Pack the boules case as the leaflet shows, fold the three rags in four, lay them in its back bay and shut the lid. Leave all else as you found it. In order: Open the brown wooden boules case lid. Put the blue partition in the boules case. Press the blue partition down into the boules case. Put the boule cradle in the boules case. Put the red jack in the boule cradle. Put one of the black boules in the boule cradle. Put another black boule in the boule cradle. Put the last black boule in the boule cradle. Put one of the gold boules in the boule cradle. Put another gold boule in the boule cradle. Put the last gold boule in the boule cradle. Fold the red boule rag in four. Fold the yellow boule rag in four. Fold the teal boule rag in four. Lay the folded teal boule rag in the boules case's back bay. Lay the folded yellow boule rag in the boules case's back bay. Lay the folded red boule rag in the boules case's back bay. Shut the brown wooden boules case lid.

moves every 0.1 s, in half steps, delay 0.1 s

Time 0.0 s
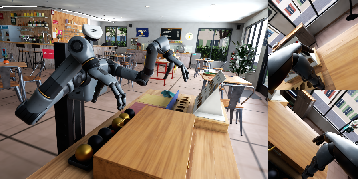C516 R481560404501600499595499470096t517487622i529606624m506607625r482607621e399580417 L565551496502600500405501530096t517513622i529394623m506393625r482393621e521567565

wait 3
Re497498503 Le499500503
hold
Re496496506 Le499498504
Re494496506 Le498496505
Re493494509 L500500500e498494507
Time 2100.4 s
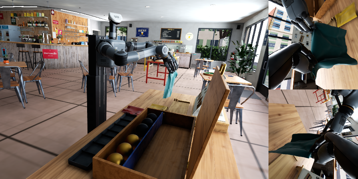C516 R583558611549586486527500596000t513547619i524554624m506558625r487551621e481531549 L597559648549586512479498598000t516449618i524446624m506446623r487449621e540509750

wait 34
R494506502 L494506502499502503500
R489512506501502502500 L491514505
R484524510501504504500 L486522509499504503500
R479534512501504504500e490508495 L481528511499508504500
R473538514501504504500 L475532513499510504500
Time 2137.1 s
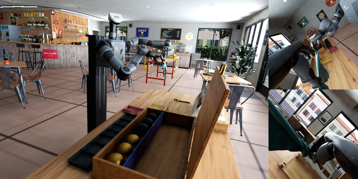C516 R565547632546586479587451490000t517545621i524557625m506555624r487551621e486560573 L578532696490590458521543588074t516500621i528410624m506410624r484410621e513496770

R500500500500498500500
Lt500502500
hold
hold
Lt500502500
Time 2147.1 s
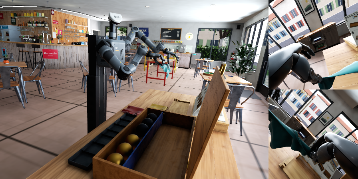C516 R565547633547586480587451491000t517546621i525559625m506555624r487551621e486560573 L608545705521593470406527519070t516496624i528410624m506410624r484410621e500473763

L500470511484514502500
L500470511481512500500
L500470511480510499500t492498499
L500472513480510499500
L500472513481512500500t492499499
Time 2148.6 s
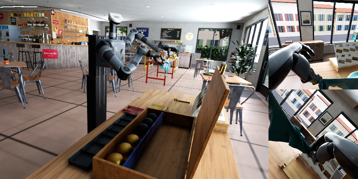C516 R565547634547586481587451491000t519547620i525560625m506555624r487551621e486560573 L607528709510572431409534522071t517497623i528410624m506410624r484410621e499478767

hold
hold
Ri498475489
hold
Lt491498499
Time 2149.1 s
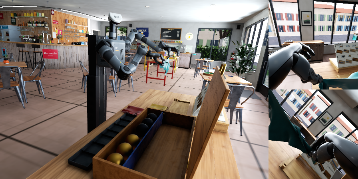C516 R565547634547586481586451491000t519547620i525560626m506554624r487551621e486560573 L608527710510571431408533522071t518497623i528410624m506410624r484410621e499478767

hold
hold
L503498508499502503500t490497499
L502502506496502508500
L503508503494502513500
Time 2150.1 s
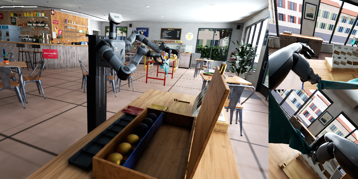C516 R565547633547586480587451491000t519547620i525560626m506554624r487551621e486560573 L608531707497561421403516516069t512496624i528410624m506410624r484410621e504482768

L500512494485500523500t498499499
L502512493484498521500t499499499
L503512497484494514500t500499499
L502510499482490509500t501499500
L501506504480486503500t501500500
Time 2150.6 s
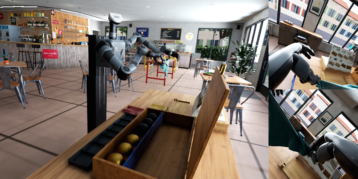C516 R565547633547586480587451491000t519547620i525560625m506554624r487551621e485560572 L609535705493547412400503509069t513496623i528410624m506410624r484410621e506487770

L500506506478482499500t502500500
L501506508480482499500t502499500
L501508508481482500500
L501508508481480500500t501498501
L500508506480480499500
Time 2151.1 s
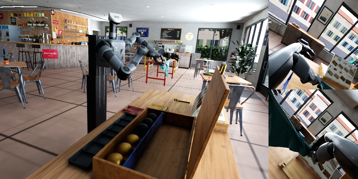C516 R565547633547586480587451491000t519547620i525560625m506554624r487551621e485560572 L610536707509530405400503491071t516497623i528410624m506410624r484410621e503486770

L500508506480482499500t501498501
L503508508480482499500
L503508509485478499500t501497500
L504506511489476498500
L504504511493476498500
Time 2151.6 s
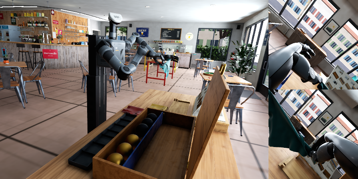C516 R565547633547586480587451491000t519547620i525560625m506554624r487551621e485560572 L611537709528515405404502472071t517498624i528410624m506410624r484410621e503486771

L505502513493476498500t500496500
L503502514495480498500
L504502516496482499500
L506500517498484501500t500494500
L507500519500484500500t500493500
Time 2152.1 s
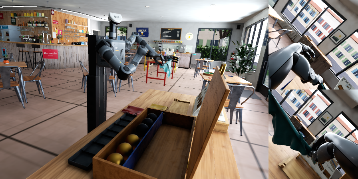C516 R565547633547586480587451491000t519547620i525560626m506554624r487551621e486560573 L613538713546511412411502454074t517500623i528410624m506410624r484410621e502485771

L506498517500488500500t500492500
L503498514500490500500t501490500
L503498514500492500500t501489501
L504498511500494500500t501488501
L503498509
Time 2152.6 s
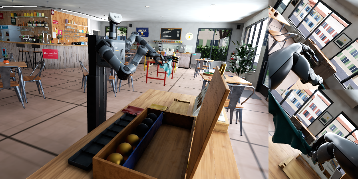C516 R565547633547586480587451491000t519547620i525560626m506554624r487551621e486560573 L614538716553511416416502446075t516501623i528410624m506410624r484410621e502485770

Lt501486500
Lt501485500
Lt501484500
hold
Lt501484500
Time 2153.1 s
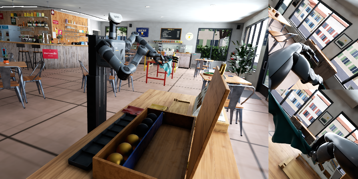C516 R565547633547586480587451491000t519547620i525560626m506554624r487551621e486560573 L614538716554511416416502446073t517499623i528410624m506410624r484410621e502484770

hold
Lt501484500
Lt501483500
hold
hold
L504496511t502483500
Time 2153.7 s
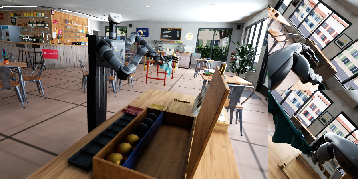C516 R565547633547586480587451491000t519547620i525560626m506554624r487551621e486560573 L614538716554511416416502446071t516498623i528410624m506410624r484410621e502484770

L506496517
L507496519
L506498511t500504500
L508496510t499512500
L509498512t499513500
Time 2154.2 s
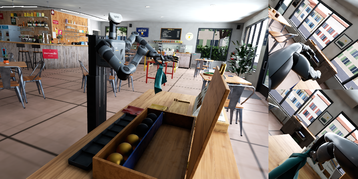C516 R565547632546586479587451491000t519547620i525560625m506554624r487551621e485560572 L616538719554511416416502446062t518489624i528410624m506410624r484410621e502484770

L507498512
L507500512
L507498514
L505496513
L503496509
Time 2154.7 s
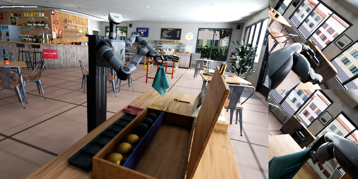C516 R565547632546586479587451491000t519547620i525560625m506554624r487551621e485560572 L617537723553511416416502446070t517496624i528410624m506410624r484410621e502485770

L501498504
hold
hold
hold
hold
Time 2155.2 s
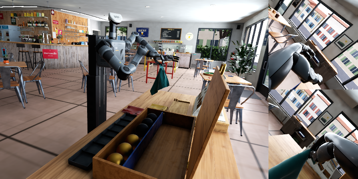C516 R565547632547586479587451491000t519547620i525560625m506554624r487551621e485560572 L618537723554511416416502446070t517496624i528410624m506410624r484410621e502485770

hold
hold
hold
hold
hold
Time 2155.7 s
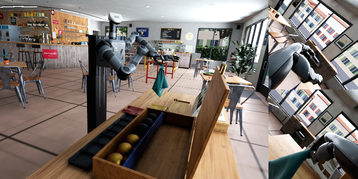C516 R565547632546586479587451491000t519547620i525560625m506554624r487551621e485560572 L618537723554511416416502446070t517496624i528410624m506410624r484410621e502485770

hold
hold
hold
hold
hold
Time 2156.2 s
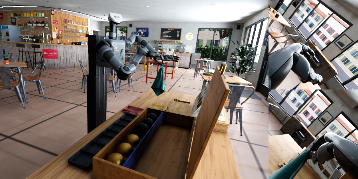C516 R565547632546586479587451491000t519547620i525560625m506554624r487551621e485560572 L618537723554511416416502446070t517496624i528410624m506410624r484410621e502485770

hold
hold
hold
hold
hold
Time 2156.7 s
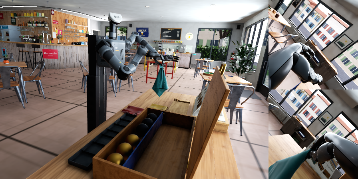C516 R565547632546586479587451491000t519547620i525560625m506554624r487551621e485560572 L618537723554511416416502446070t517496624i528410624m506410624r484410621e502485770

hold
hold
hold
hold
hold
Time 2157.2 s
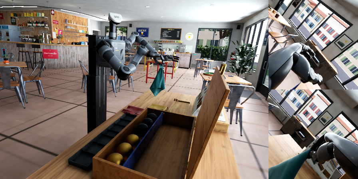C516 R565547632546586479587451491000t519547620i525560625m506554624r487551621e485560572 L618537723554511416416502446070t517496624i528410624m506410624r484410621e502485770

hold
hold
hold
hold
hold
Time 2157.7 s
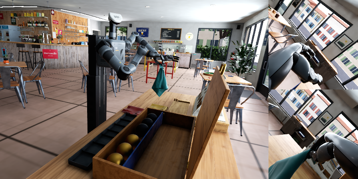C516 R565547632546586479587451491000t519547620i525560625m506554624r487551621e485560572 L618537723554511416416502446070t517496624i528410624m506410624r484410621e502485770

hold
hold
hold
hold
hold
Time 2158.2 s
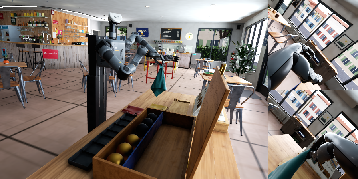C516 R565547632546586479587451491000t519547620i525560625m506554624r487551621e485560572 L618537723554511416416502446070t517496624i528410624m506410624r484410621e502485770

hold
hold
hold
hold
hold
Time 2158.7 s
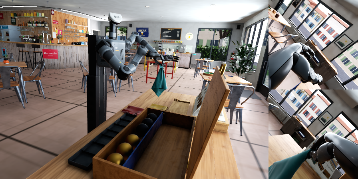C516 R565547632546586479587451491000t519547620i525560625m506554624r487551621e485560572 L618537723554511416416502446070t517496624i528410624m506410624r484410621e502485770

hold
hold
hold
hold
hold
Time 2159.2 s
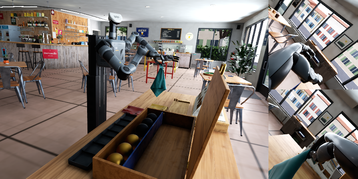C516 R565547632546586479587451491000t519547620i525560625m506554624r487551621e485560572 L618537723554511416416502446070t517496624i528410624m506410624r484410621e502485770

hold
hold
hold
hold
hold
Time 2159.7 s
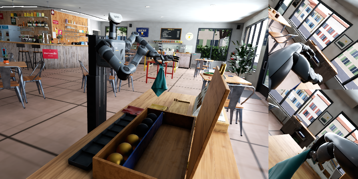C516 R565547632546586479587451491000t519547620i525560625m506554624r487551621e485560572 L618537723554511416416502446070t517496624i528410624m506410624r484410621e502485770

hold
hold
hold
hold
hold
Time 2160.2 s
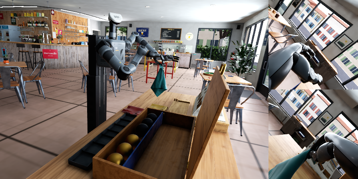C516 R565547632546586479587451491000t519547620i525560625m506554624r487551621e485560572 L618537723554511416416502446070t517496624i528410624m506410624r484410621e502485770

hold
hold
hold
hold
hold
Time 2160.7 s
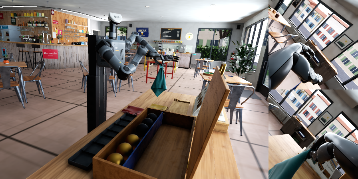C516 R565547632546586479587451491000t519547620i525560625m506554624r487551621e485560572 L618537723554511416416502446070t517496624i528410624m506410624r484410621e502485770

hold
hold
hold
hold
hold
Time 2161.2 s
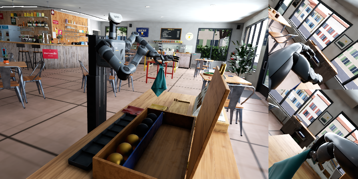C516 R565547632546586479587451491000t519547620i525560625m506554624r487551621e485560572 L618537723554511416416502446070t517496624i528410624m506410624r484410621e502485770

hold
hold
hold
hold
hold
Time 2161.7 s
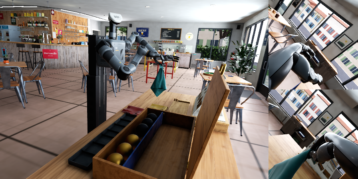C516 R565547632546586479587451491000t519547620i525560625m506554624r487551621e485560572 L618537723554511416416502446070t517496624i528410624m506410624r484410621e502485770

hold
hold
hold
hold
hold
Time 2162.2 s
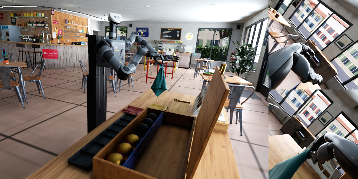C516 R565547632546586479587451491000t519547620i525560625m506554624r487551621e485560572 L618537723554511416416502446070t517496624i528410624m506410624r484410621e502485770

hold
hold
hold
hold
hold
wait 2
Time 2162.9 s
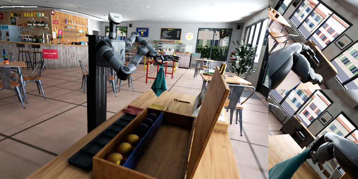C516 R565547632546586479587451491000t519547620i525560625m506554624r487551621e485560572 L618537723554511416416502446070t517496624i528410624m506410624r484410621e502485770

hold
hold
hold
hold
hold
hold
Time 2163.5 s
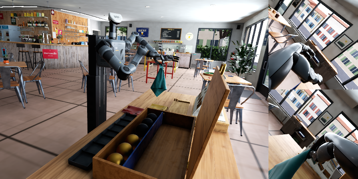C516 R565547632546586479587451491000t519547620i525560625m506554624r487551621e485560572 L618537723554511416416502446070t517496624i528410624m506410624r484410621e502485770

hold
hold
hold
hold
hold
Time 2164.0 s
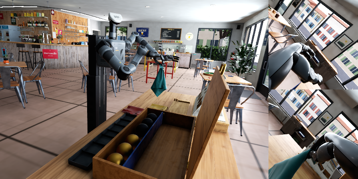C516 R565547632546586479587451491000t519547620i525560625m506554624r487551621e485560572 L618537723554511416416502446070t517496624i528410624m506410624r484410621e502485770

hold
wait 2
R499496498502498499500 L499506496500502500500
R497494497502492499500 L497514491500506500500t500499500i500501500m500501500r500501500
R496492495502488499500 L495524487503510501500
R497492492504484499500 L491530482505514502500r500502500
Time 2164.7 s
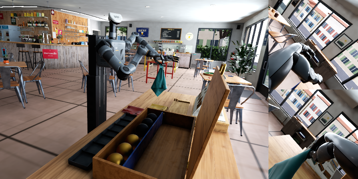C516 R565546632548586482587451494000t519547620i525560625m506554624r487551621e484560570 L617539722551511415414502449069t517496623i527411624m506410624r484410621e503487771

R497492491504480501500 L490532478507516502500i500501500m500501500r500501500
R495488491504478501500 L487534477505516502500i500501500r500501500
R495488491506478500500 L488532479505516502500t500499500i500501500m500501500r500501500
R495490491506480500500 L488532479505516502500t500498500i500502500m500502500r500502500
R495490491506480500500 L490532478505516502500t500495500i500503500m500501500
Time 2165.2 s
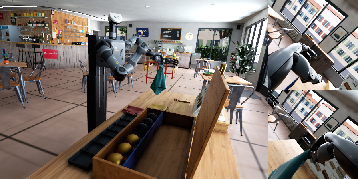C516 R564544631550587495587451507000t519547620i525559625m506554624r487551621e477561564 L614548716538517409408502462067t517495623i527412624m506411625r484412621e505492772

R495490493506478500500 L491534480505516502500t500498500i500502500m500502500
R495488493504478501500 L491532480507516502500
R495488491504480501500 L491532480507516502500i500501500m500502500r500501500
R495488491506480500500 L491532482504516501500
R495490491506478500500 L491532480504516501500t500499500m500501500r500502500
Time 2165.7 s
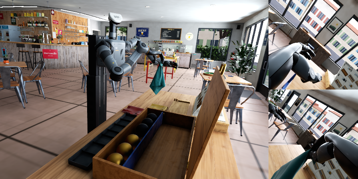C516 R562541629549587509584450522000t519547620i525559625m506554624r487551621e471560558 L611557710523523405403502476062t517492624i527414624m506414625r484413621e508499774

R495490491504478499500 L489532476505516502500
R495492491504478499500 L485532471507518502500i500501500
R495494493503476501500 L479532465506518500500m500501500
R495494493501474502500 L472534459506516500500t499499500
R494492494500474500500 L471538455506516500500
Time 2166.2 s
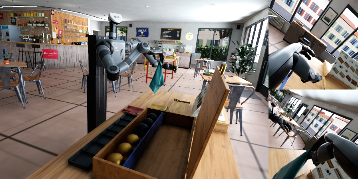C516 R561539628546586522578449538000t519547620i525559625m506554624r487551621e466556552 L606566702508528404400502492060t517492623i527415624m506415625r484415621e510507774

R494494494502474499500e487472475 L470538453506516500500t500499500i500501500r500501500
R494494494502474499500 L470538451504516501500
R495496493500474500500 L470536451506516498500t500499500
R495496493500472500500 L468536452506518498500m500501500
R495496493500474500500 L468536454506518500500i500501500
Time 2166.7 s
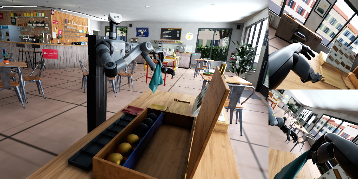C516 R559537626540586532566449556000t519547620i525559625m506554624r487551621e463549547 L597576689494533406400503507058t517491623i527416624m506415625r484416621e513515774

R494496494501474502500 L470538453506516500500
R494496496501474502500 L470538453506516500500m500501500r500501500
R494496496500474500500 L470536453506516500500
R496496495500476500500 L472532457506514500500
R497496497500478500500 L474528463504514501500
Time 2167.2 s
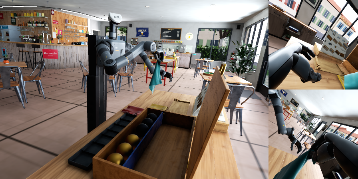C516 R558536625531586540551449570000t519547620i525559625m506554624r487551621e465546546 L589587676480538410403502523057t517490623i527417624m506417625r484417621e517524772

R497496497500482500500 L480522469504512499500t500499500
R497498497500486500500 L487516477502508499500
R497498499501492502500 L493510486502504499500
R497498499501496502500 L495506493
hold
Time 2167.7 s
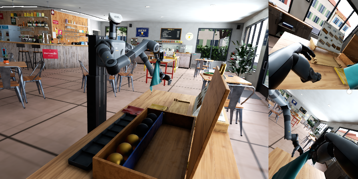C516 R557536625525586544542449575000t518547620i525559625m506554624r487551621e467546547 L584592670473541413405502530056t517490623i527417624m506417625r484417621e519527770

hold
hold
hold
hold
hold
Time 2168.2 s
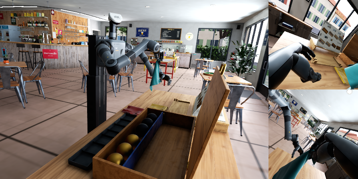C516 R557536625525586545541449575000t518547620i525559625m506554624r487551621e467546547 L584592670473541413405502530056t517490623i527417624m506417625r484417621e519527770

hold
hold
hold
hold
hold
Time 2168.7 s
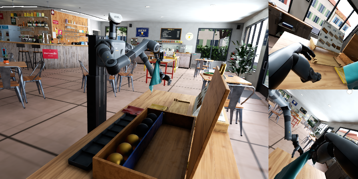C516 R557536625525586545542449575000t518547620i525559625m506554624r487551621e467546547 L584592670473541413405502530056t517490623i527417624m506417625r484417621e519527770

hold
hold
R499500503498494501500 L499500498500502500500
R499500503497490499500
R499500503496484499500 L503502497498504501500
R497498503494478502500 L502500495m500501500
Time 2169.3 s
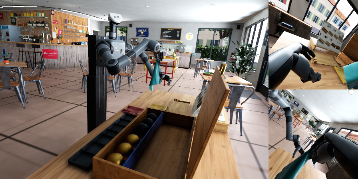C516 R557536625523587545538450578000t518547620i525559625m506554624r487551621e469546548 L584592670472541413405502531056t517490623i527417624m506417625r484417621e520527769

R497498503492474503500 L504498492498504501500
R497500503492472503500 L502500493498504501500
R496500506492472503500 L502500493498506501500
R496498506492472501500 L502500495t500499500r500501500
R498498505492472501500 L504500494498504501500i500501500
